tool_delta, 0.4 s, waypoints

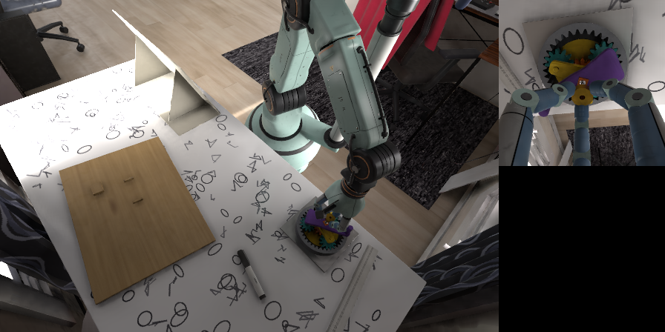R 281 653 324, 0 100 0, -10 0 100, 20, tips 0 -17 146, 17 9 146, -15 8 146. Base. Camera 753, 7 80 59, 100 -9 0

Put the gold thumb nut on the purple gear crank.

R501501506500500500485t500511495i488492493m512492493 B500500500
